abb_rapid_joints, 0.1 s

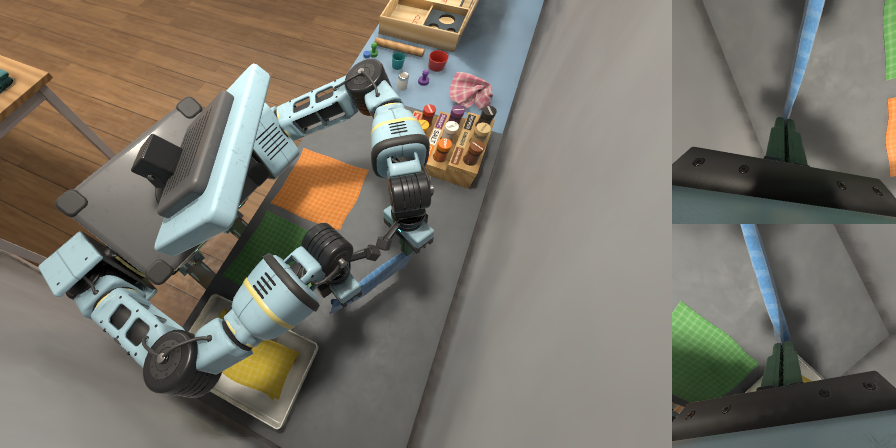R joints 139 0 -85 78 95 -100 6, 514 55 186, 18 -7 -98, 93 -30 19, 2. L joints -24 137 69 94 108 -81 -60, 572 240 186, 19 -6 -98, -94 30 -20, 2. Torso joints 326. Base. Camera 639 -83 927, -30 33 -89, 80 60 -4
T_ROB_R: MoveAbsJ [139.4,0.3,-84.7,78.2,94.7,-100.3,6.2], vmax, fine, tool0;
T_ROB_R: g_MoveTo 2.2;
T_ROB_L: MoveAbsJ [-24.1,137.2,68.5,94.1,108.2,-81.0,-60.2], vmax, fine, tool0;
T_ROB_L: g_MoveTo 2.1;
Set_torso [325.7];
Set_base [0.0,0.0,0.0];

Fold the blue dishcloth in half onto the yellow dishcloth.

T_ROB_R: MoveAbsJ [140.5,-1.5,-85.1,78.2,94.5,-101.4,12.7], vmax, fine, tool0;
T_ROB_R: g_MoveTo 0.0;
T_ROB_L: MoveAbsJ [-24.5,136.6,69.5,93.2,108.2,-79.9,-66.2], vmax, fine, tool0;
T_ROB_L: g_MoveTo 0.0;
Set_base [-0.1,0.1,0.0];
